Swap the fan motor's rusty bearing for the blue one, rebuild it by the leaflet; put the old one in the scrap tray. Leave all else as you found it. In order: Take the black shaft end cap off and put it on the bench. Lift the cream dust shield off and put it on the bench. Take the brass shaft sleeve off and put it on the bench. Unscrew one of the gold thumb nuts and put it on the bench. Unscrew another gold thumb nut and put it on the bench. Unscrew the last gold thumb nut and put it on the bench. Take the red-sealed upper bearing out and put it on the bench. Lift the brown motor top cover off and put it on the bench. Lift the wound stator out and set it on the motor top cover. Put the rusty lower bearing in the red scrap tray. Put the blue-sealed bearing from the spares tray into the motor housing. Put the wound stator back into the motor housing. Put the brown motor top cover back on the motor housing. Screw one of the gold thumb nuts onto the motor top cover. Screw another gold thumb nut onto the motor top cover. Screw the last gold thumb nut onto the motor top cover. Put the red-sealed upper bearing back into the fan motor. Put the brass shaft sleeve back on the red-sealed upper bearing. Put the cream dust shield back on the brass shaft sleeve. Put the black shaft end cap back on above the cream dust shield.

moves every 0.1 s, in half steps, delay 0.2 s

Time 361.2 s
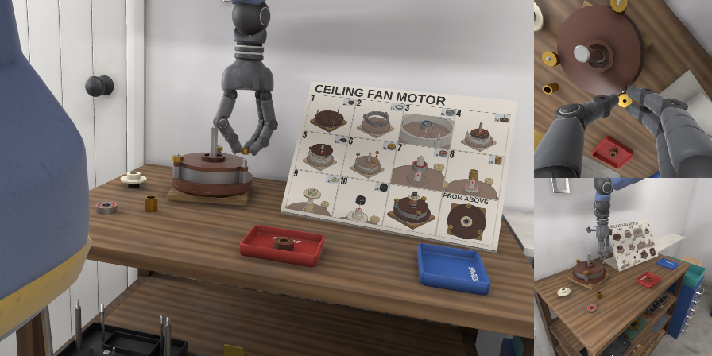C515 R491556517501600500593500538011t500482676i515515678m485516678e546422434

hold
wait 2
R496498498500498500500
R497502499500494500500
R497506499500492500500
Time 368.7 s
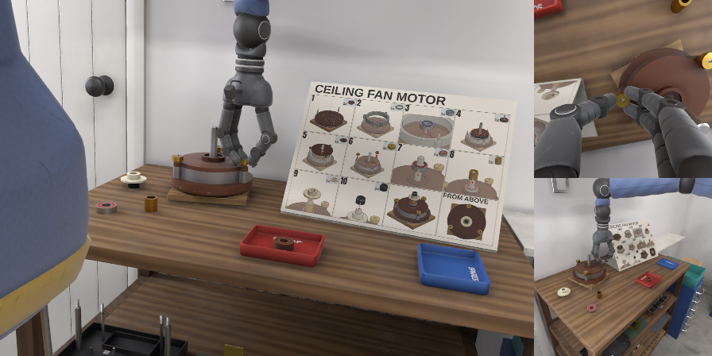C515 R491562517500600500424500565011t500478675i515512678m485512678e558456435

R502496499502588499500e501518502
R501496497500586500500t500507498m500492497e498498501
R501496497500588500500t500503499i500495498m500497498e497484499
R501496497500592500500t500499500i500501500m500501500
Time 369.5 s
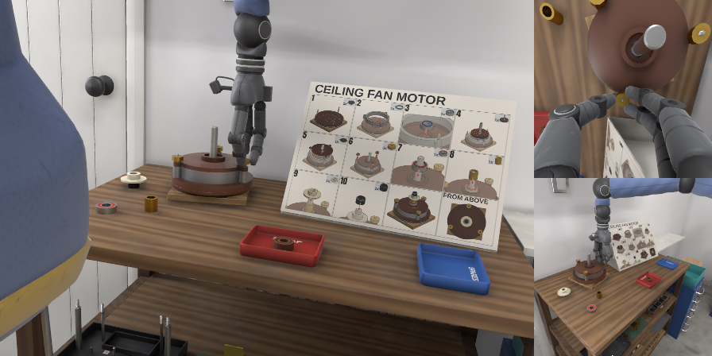C515 R491562517500600500533500595015t500476676i515513678m485513678e558456435

R496498498502406499500t500497500i500512499m500509500e490478503
R497498499499404498500t500500501i500508500m500507500
R499496498499404498500t500503501i500503501
R499496498500404500500e492478502
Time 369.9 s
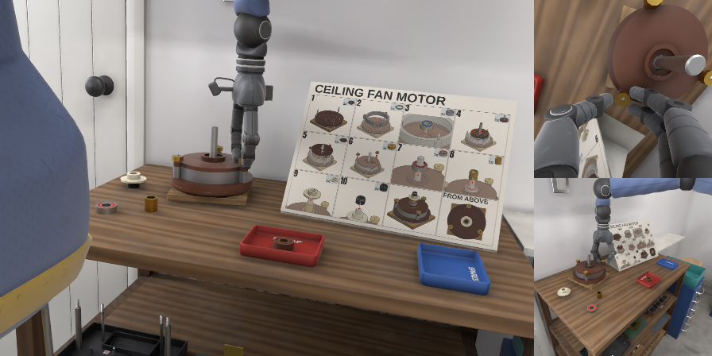C515 R491562517500600500463500593030t500471676i515524677m485522678e556450435

R497496499500404500500i500499500
R497496499500402500500e489474502
R497498499500402500500
R497496499500402500500
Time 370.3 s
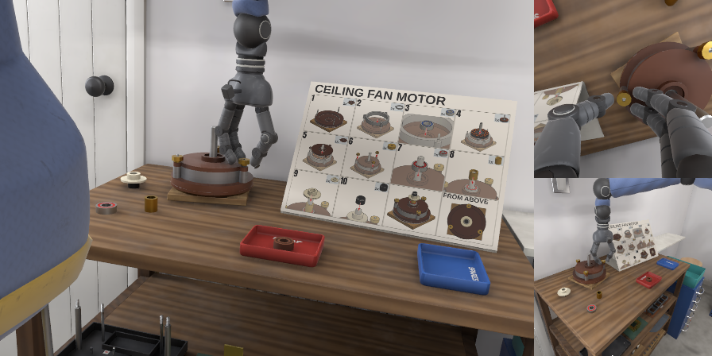C515 R492562517500600500410500543029t500474677i515525678m485524678e555444435

R498496497500404500500e488474503
R498496497500404500500
R496496498500402500500
R497498499500404500500e483472503
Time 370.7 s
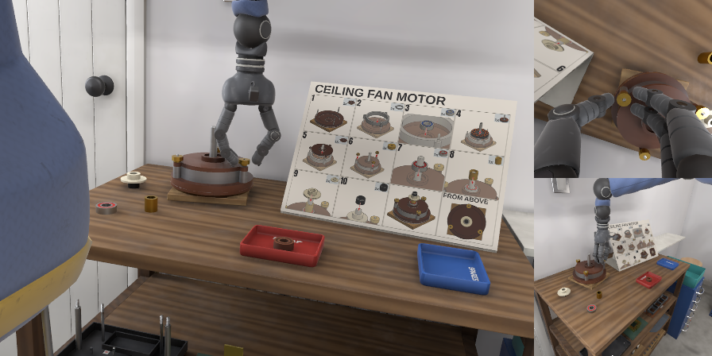C515 R492562517500600500405500470028t500474677i515525678m485524678e552438435

R497498499500402500500
R497494499500402500500
R499496498502402499500e480472502
R499496498502402499500
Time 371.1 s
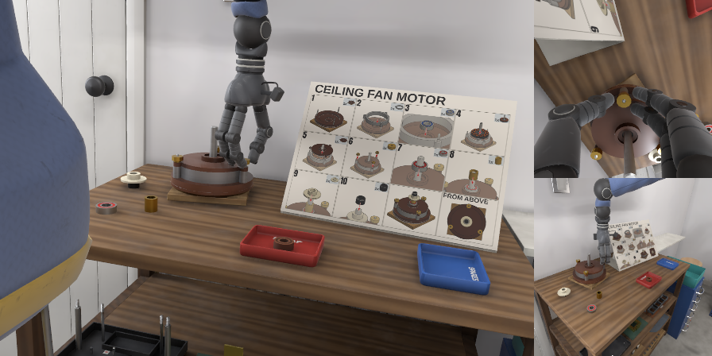C515 R491562517500600500443500418028t500474677i515525678m485524678e549432435

R496498498500402500500
R497496499500402500500e474468504
R499498498500400500500
R497496499500398500500
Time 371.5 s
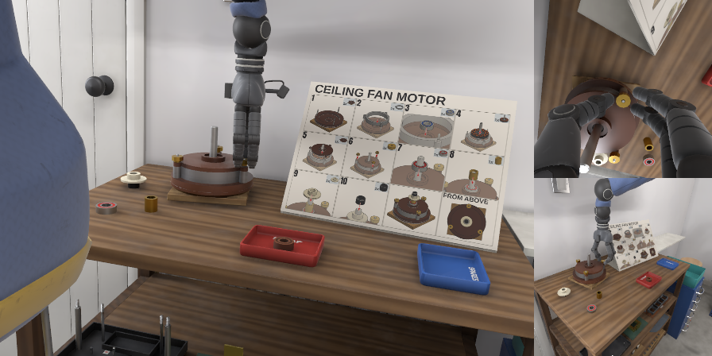C515 R491562517500600500515500401028t500474677i515525678m485524678e545425435

R496496498500398500500e470470504
R499494498500400500500t500504500i500496500m500496500
R499496498500400500500t500505500i500495500
R497498499500398500500t500505500i500495500m500496500e463468504
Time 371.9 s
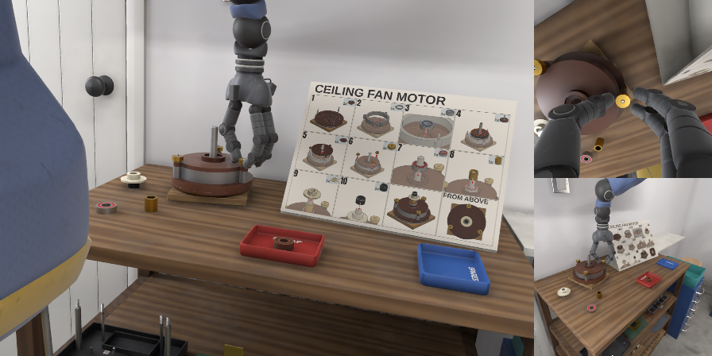C515 R491562517500600500580500440028t500474677i515525678m485524678e538417435

R497498499500398500500t500501500i500495500m500495500
R499496498500400500500t500499500i500495500
R500496496500426500500i500495500m500495500
R501496497500466500500i500495500m500495500
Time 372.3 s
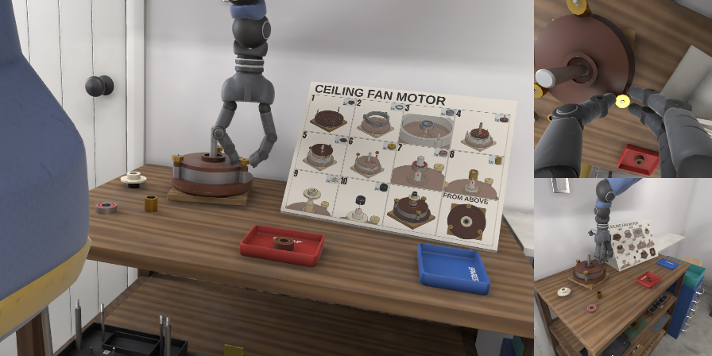C515 R491562518500600500599500514020t500477677i515520678m485520678e530408436

Rt500501499i500495500m500495500
Ri500495500m500495500
Ri500495500m500495500
Rt500501500i500499500m500495500
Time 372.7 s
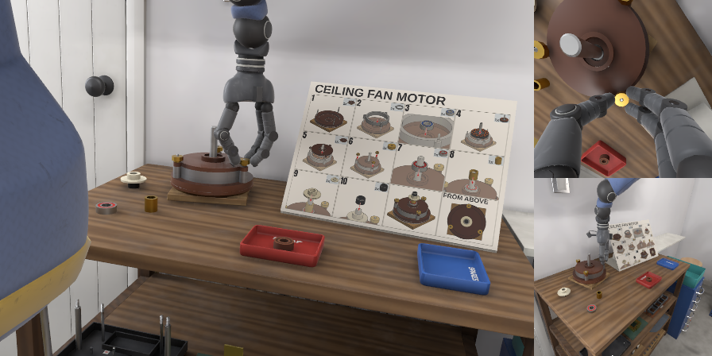C515 R491562517500600500589500546016t500475677i515514678m485514678e527405436

R495496499t500503499i500498499m500499499
Rt500508497i500494497m500496497
Rt500512496i500491496m500492496
Rt500509497i500492497m500492497
Rm500493497
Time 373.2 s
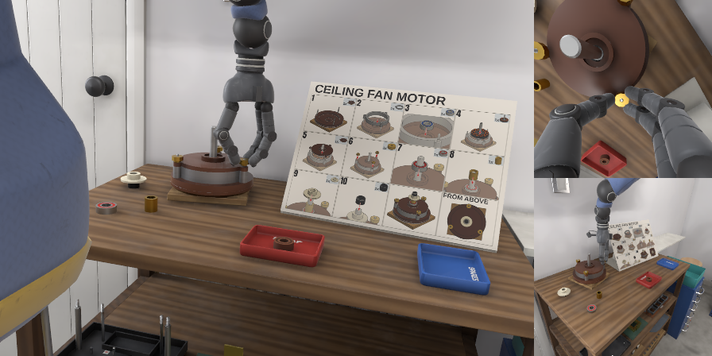C515 R491562517500600500589500546012t500477676i515511678m485512678e527405436

hold
R496496498500510500500
R497496499500546500500e530530503
R497496499500580500500t500509497i500492497m500492497
R497498499500598500500t500510497i500491496m500490496
R497496499500602500500t500511496i500490496
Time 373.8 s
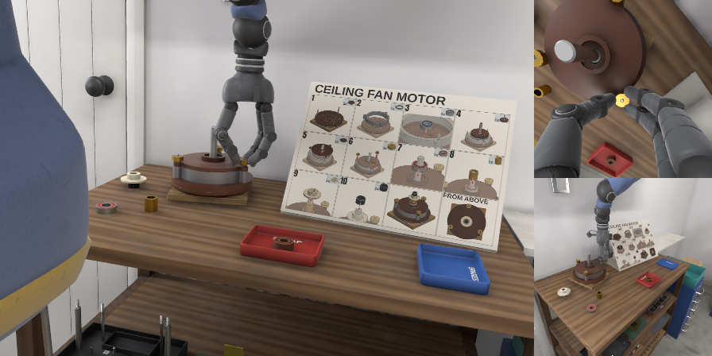C515 R491562517500600500595500532012t500477676i515511678m485512678e529407436

R497496499500604500500m500489496
R496498500502604499500e532544502
R496496500502604499500
R498496501500602500500
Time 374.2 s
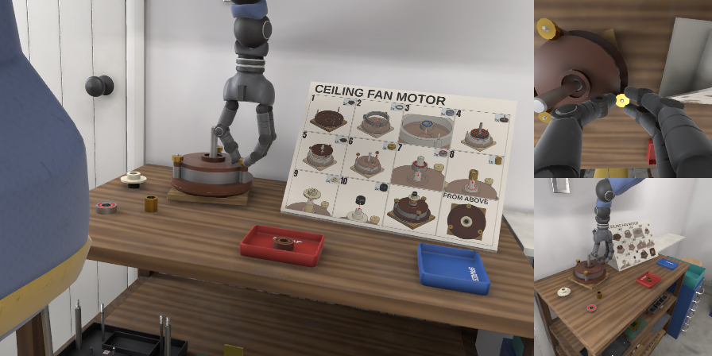C515 R491562517500600500586500449011t500478676i515511678m485512678e540418435

R498496501500604500500e524542502
R498498501500602500500
R498496501500600500500
R498498501500600500500e518540503
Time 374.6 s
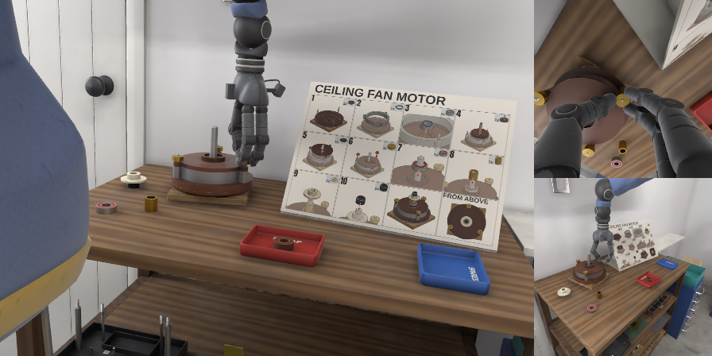C515 R491562517500600500526500403011t500478676i515511678m485512678e546426435

R499498503502600499500
R499496503502600499500
R499496503500600500500e514538503
R498498501500598500500
